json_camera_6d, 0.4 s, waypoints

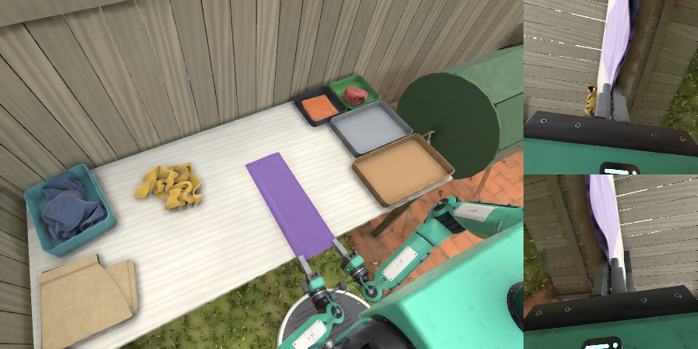R 286 266 1090, -50 -69 52, -2 -60 -80, 3. L 150 321 1052, -38 -74 56, 2 60 80, 3. Base. Camera 1067, 2 -53 -85
{"right": {"position": [0.286, 0.266, 1.090], "rotation": [-0.864, 0.412, -0.289, -0.018, -0.599, -0.801], "gripper": 0.003}, "left": {"position": [0.150, 0.321, 1.052], "rotation": [0.926, -0.314, 0.211, 0.020, 0.597, 0.802], "gripper": 0.003}, "base": [0.000, 0.000, 0.000]}

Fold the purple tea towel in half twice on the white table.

{"right": {"position": [0.286, 0.268, 1.092], "rotation": [-0.863, 0.412, -0.291, -0.016, -0.599, -0.800], "gripper": 0.002}, "left": {"position": [0.151, 0.323, 1.055], "rotation": [0.926, -0.314, 0.211, 0.020, 0.598, 0.802], "gripper": 0.002}, "base": [0.000, 0.000, 0.000]}
